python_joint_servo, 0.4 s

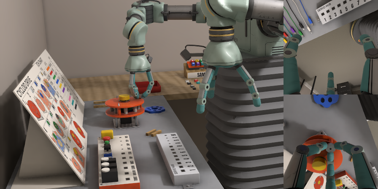R joints 94 25 -101 104 -117 96 121, 472 -83 102, -1 0 -100, -31 95 0, 20, tips 0 -18 145, 15 10 146, -16 8 146. L joints 118 83 -106 104 -128 125 -113, 378 509 209, 0 0 -100, 0 -100 0, 142, tips 0 82 147, 71 -41 147, -71 -41 147. Torso joints 323. Base. Camera 781 1525 494, -19 -95 -23, -98 21 -6
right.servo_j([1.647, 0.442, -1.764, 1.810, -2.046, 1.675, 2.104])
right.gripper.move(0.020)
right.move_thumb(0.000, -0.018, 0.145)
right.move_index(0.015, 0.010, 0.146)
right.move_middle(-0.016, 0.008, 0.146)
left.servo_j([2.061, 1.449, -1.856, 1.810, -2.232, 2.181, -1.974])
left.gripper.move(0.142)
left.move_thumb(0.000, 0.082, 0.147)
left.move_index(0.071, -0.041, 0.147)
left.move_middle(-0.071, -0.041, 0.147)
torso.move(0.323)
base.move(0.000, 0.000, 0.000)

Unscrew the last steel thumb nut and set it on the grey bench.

right.servo_j([1.726, 0.421, -1.878, 1.810, -1.946, 1.557, 1.086])
right.gripper.move(0.004)
right.move_thumb(0.000, -0.007, 0.140)
right.move_index(0.001, -0.001, 0.137)
right.move_middle(0.000, 0.001, 0.137)
